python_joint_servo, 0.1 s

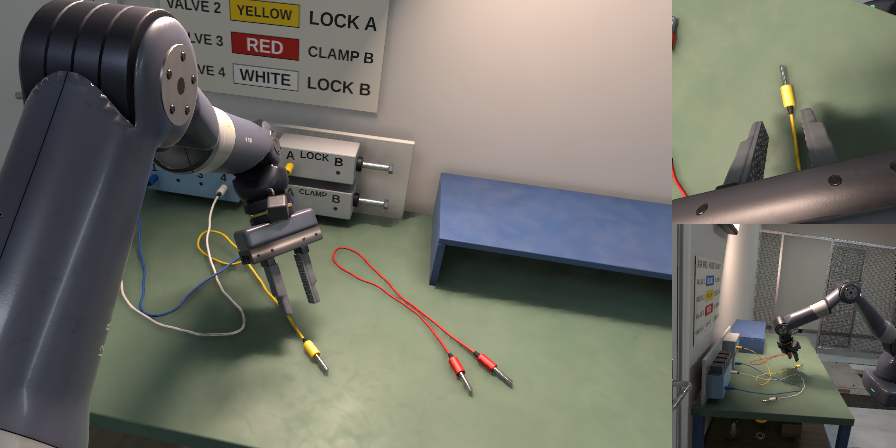R joints -1 57 61 -25 88 141, 546 -86 63, -39 -43 -82, -73 68 -1, 34. Torso joints 516. Base. Camera 33 -210 555, 82 13 -56, 19 -98 6
arm.servo_j([-0.016, 1.003, 1.062, -0.434, 1.532, 2.462])
arm.gripper.move(0.034)
torso.move(0.516)
base.move(0.000, 0.000, 0.000)

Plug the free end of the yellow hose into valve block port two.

arm.servo_j([0.012, 1.008, 1.107, -0.415, 1.492, 2.509])
